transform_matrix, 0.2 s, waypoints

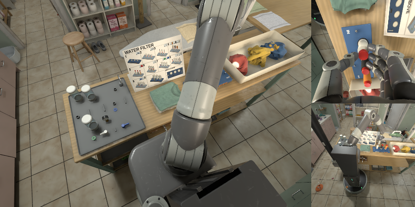R 481 -446 167, 0 0 -100, 98 -19 0, 27, tips 0 -25 176, 30 20 177, 0 25 179, -30 20 177. Base. Head -26 60. Camera 0 127 894, 45 -22 -87, -44 -90 0
matrix: 0.188 0.982 0.001 0.481 0.982 -0.188 0.002 -0.446 0.002 0.001 -1.000 0.167; gripper: 0.027; thumb: 0.000 -0.025 0.176; index: 0.030 0.020 0.177; middle: 0.000 0.025 0.179; ring: -0.030 0.020 0.177
base: 0.000 0.000 0.000
head: -0.454 1.046

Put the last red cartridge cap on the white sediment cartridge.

matrix: 0.188 0.982 0.001 0.480 0.982 -0.188 0.001 -0.446 0.002 0.001 -1.000 0.161; gripper: 0.012; thumb: 0.000 -0.021 0.175; middle: 0.000 0.017 0.177; ring: -0.030 0.021 0.178
